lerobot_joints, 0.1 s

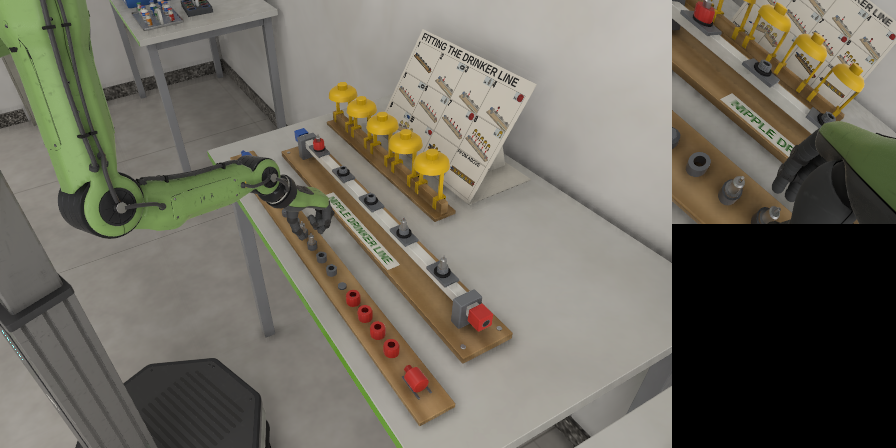R joints -17 13 92 -40 22, 375 -262 59, 0 0 -100, 97 -24 0, 26, tips 15 26 124, 24 67 125, 7 68 125, -10 40 66. Torso joints 937. Base. Camera -214 -915 786, 55 54 -63, 66 -75 -7
{"j1.pos": -16.6, "j2.pos": 13.3, "j3.pos": 92.0, "j4.pos": -40.1, "j5.pos": 21.8, "grip.pos": 27, "thumb_x.pos": 14.8, "thumb_y.pos": 26.2, "thumb_z.pos": 124.4, "index_x.pos": 23.6, "index_y.pos": 67.0, "index_z.pos": 125.2, "middle_x.pos": 6.6, "middle_y.pos": 67.8, "middle_z.pos": 125.3, "ring_x.pos": -9.9, "ring_y.pos": 40.1, "ring_z.pos": 65.9, "t1.pos": 936.7, "forward.pos": 0.0, "left.pos": 0.0, "turn_left.pos": 0.0}

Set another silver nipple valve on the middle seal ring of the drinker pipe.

{"j1.pos": -15.9, "j2.pos": 12.8, "j3.pos": 89.1, "j4.pos": -37.8, "j5.pos": 21.0, "grip.pos": 27, "thumb_x.pos": 14.5, "thumb_y.pos": 25.9, "thumb_z.pos": 124.5, "index_x.pos": 23.6, "index_y.pos": 66.9, "index_z.pos": 125.3, "middle_x.pos": 6.6, "middle_y.pos": 67.1, "middle_z.pos": 124.8, "ring_x.pos": -9.9, "ring_y.pos": 40.6, "ring_z.pos": 65.0, "t1.pos": 936.7, "forward.pos": 0.0, "left.pos": 0.0, "turn_left.pos": 0.0}
